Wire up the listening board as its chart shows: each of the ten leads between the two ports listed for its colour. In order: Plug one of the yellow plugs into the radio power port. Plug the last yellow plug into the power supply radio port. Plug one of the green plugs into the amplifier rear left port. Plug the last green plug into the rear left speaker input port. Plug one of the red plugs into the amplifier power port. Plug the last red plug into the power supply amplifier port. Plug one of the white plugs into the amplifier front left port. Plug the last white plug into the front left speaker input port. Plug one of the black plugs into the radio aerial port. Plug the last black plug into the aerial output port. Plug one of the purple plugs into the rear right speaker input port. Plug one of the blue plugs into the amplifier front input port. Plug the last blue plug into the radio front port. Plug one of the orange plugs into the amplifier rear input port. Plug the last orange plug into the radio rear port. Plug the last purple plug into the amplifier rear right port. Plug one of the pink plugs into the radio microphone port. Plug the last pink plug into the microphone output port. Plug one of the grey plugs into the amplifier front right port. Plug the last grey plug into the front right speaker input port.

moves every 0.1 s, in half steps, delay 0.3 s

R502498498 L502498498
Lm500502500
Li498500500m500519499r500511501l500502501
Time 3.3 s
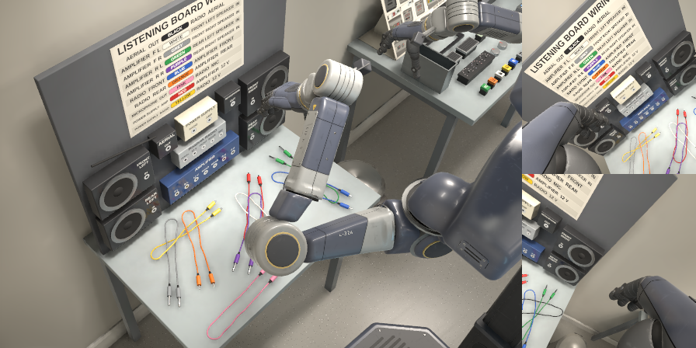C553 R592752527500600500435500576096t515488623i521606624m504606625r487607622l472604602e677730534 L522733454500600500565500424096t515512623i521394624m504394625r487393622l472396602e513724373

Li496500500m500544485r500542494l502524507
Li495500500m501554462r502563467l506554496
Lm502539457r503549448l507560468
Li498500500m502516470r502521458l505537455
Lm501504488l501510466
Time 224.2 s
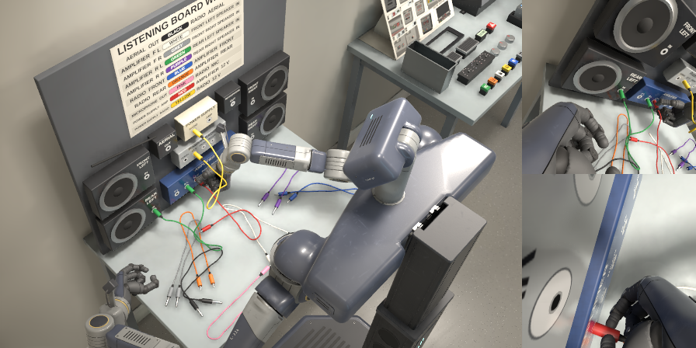C553 R458875519417551478540582541001t517535606i518556609m507545562r490543555l478542550e566839512 L437851427575534556565474429012t518472607i517433608m506457574r490460566l478461559e482813341

Rt503508496i502490494
R504498500t501504498i501495497m500501500 L511486511496502497500
Rt499500500i501500500m500500501 L527464527491502491500
Rt500499500i500501500 L541448541488502487500
Rt500497501i500503500 L546440549486502486500e483450496
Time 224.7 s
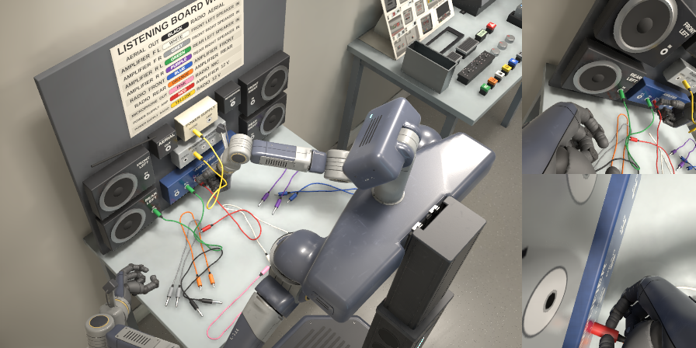C553 R458875519417552478540582541001t518534607i519556609m507545562r490543555l478542550e566839512 L438850428576534556565472429012t518472607i517433608m506457574r490460566l478461559e482812341

R510496499t500496500i499503499 L546438551484502484500e478442501
R522490499t499493500i498510499m500499503r500499502l500499501 L548438551484502484500e475442507
R534486498504496500500i499508499m500499507r500498506l500499503 L548438551486502484500
R542482495508490501500t500498499m500498507r500499504l501498506 L548436551486502484500e476470519
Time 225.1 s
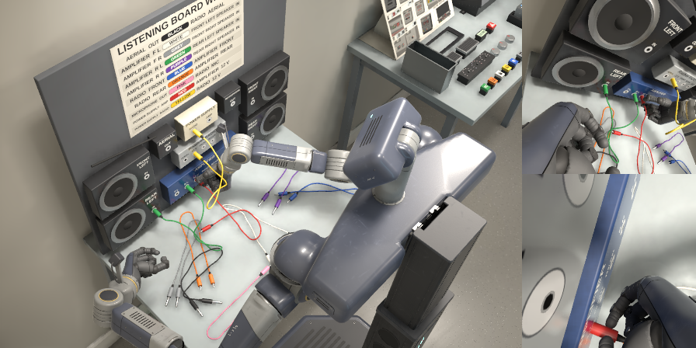C553 R459875519417551478540582541005t518532607i519559609m507545563r490543555l478542550e566839512 L446840436580532551560460431012t518472607i517433608m506457574r490460566l478461559e480805340

R541484491514482500500m500500506r500498504l501499504 L548436551486502484500
R537490490520474500500t500501500m500500505r500499505 L548438551486502484500
R533494486524470499500i500499499l500500502e529512509 L544442551486502486500
R530496482524470501500r500501503e529510507 L540444548486502486500e470476536
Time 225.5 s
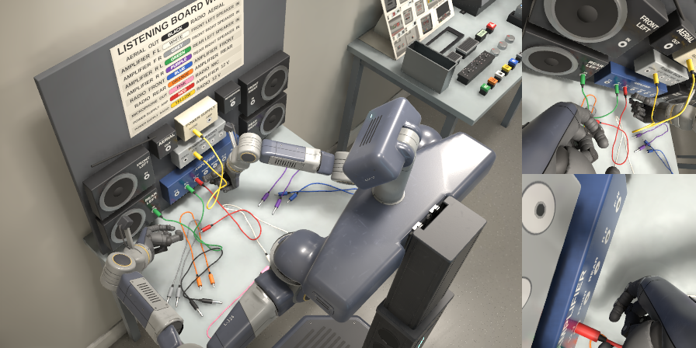C553 R467872517419553476537579549013t517527606i518567608m507543570r490541560l479540555e573843512 L457824448585526546552444436012t518472607i517433608m506457574r490460566l478461559e474793343

R528496479524472501500r500500502l500500502e529510503 L530458535489502489500
R525500477524472499500l500500502 L516480516495502495500
R523502475524470499500
R521502473524470501500
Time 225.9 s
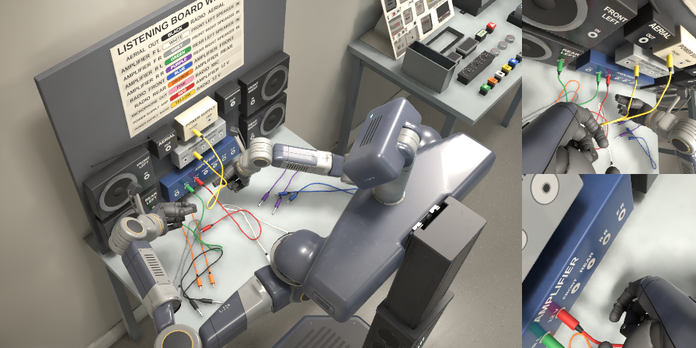C553 R473871514425558468523568569013t517527607i518566607m507543574r490540565l478540557e580845513 L465813458588522542545432442012t518472607i517433608m506457574r490460566l478461559e468786350

R521504471522470501500
R519506472522472499500l501499501
R517508472524472499500
R515508472524470501500e518502502
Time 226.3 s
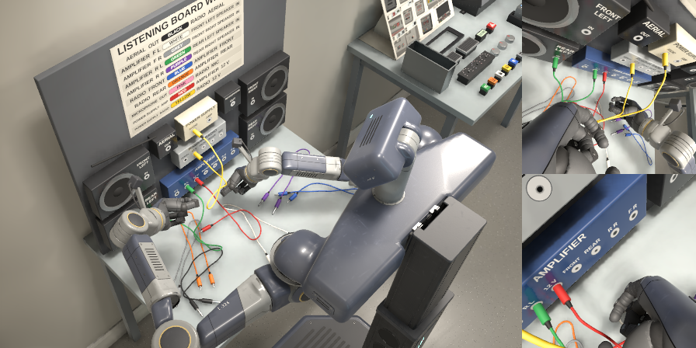C553 R478872508432563464508556583012t517527607i518566607m507543574r490540566l478540559e585847512 L466813458588521542544432442012t518472607i517433608m506457574r490460566l478461559e468786350

R515508470524470501500e519500504 L502498500
R515510472524472499500
R511510471524472499500
R507512471522470501500
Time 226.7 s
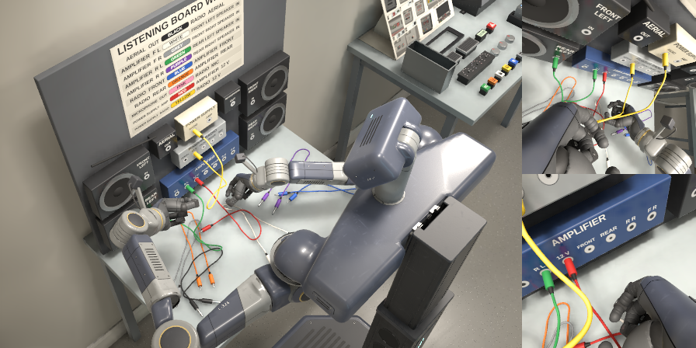C553 R481874502440570462488540591012t517527607i518566607m507543574r490540566l479539560e589849511 L466813459588521542544432442012t518472607i517433608m506457574r490460566l478461559e468786350

R501514474522470501500
R491516477524470499500e492490515
R484518482524472499500e482484520
R480518486524472501500e480482520
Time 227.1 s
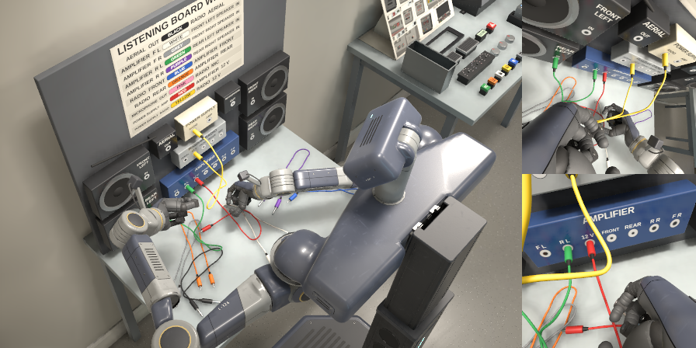C553 R483877496448577462468523592012t517527607i518566607m507543574r490540566l479539560e592849512 L466813459588521542544432442012t518472607i517433608m506457574r490460566l478461559e468786350

R481524492522472501500
R483534494518476500500
R489528495512484501500
R496512498
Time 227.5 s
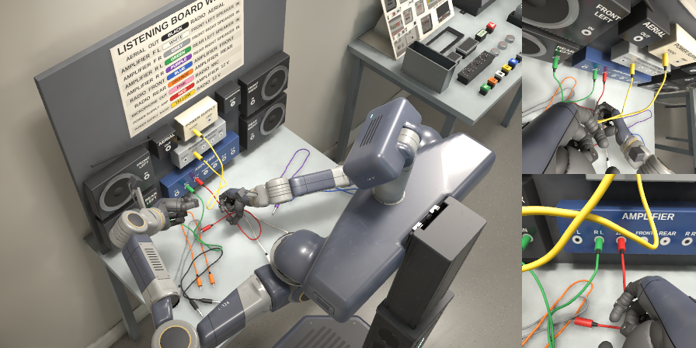C553 R479882492456584467448506585012t517527607i518566607m507543574r490540566l479539560e589846515 L465813459588521542544432442012t518472607i517433608m506457574r490460566l478461559e468786350

hold
hold
hold
R486528486 L502500500
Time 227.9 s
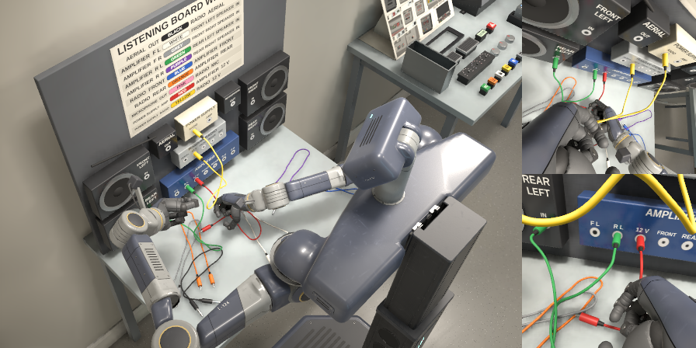C553 R477887492460586469440500580012t517527607i518566607m507543574r490540566l479539560e587845516 L466813459588522542544432442012t518472607i517433608m506457574r490460566l478461559e468786350

R469554478
R461548493e458498487
R462530517e460486501
R471518526e470486504
R483514524e482492502
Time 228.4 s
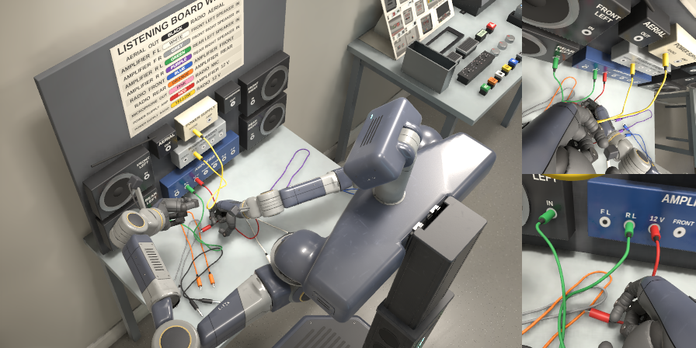C553 R472894489460586469440501580012t517527607i518566607m507543574r490540566l479539560e584846513 L465813458588522542544432442012t518472607i517433608m506457574r490460566l478461559e468786350

R494514515e490498499
R499514506e496500497
R502510500e498502496
Re498500498
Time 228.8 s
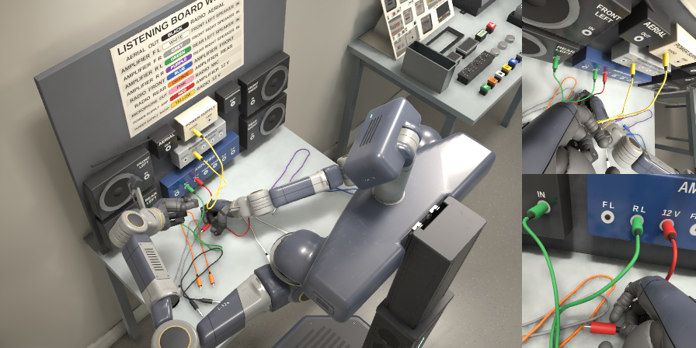C553 R466899494460586469440500580012t517527607i518566607m507543574r490540566l479539560e577844514 L465813459588522542544432442012t518472607i517433608m506457574r490460566l478461559e468786350

hold
Rr500501501
R502502500
R502494500500494502500
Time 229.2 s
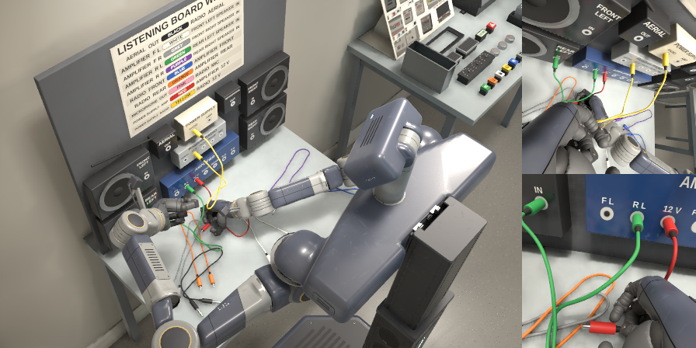C553 R466900494459586470440500580012t517527607i518566607m507543574r490540566l479539560e577844513 L466813458588522542544432442012t518472607i517433608m506457574r490460566l478461559e468786350

R500486500502486504500
R500484502505476507500
R498488502507472509500
R498500502505476507500
R498512502502484504500
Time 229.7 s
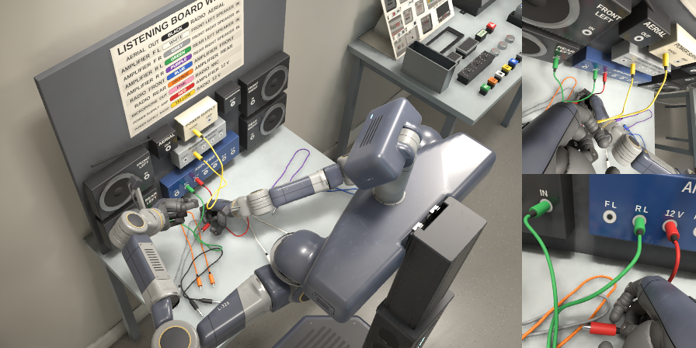C553 R466898494460586469436498577012t517527607i518566607m507543574r490540566l479539560e577843514 L465813458588521542544432442012t518472607i517433608m506457574r490460566l478461559e468786350

R500516502502492502500
R502516500r500500499
hold
R504506500r500499499
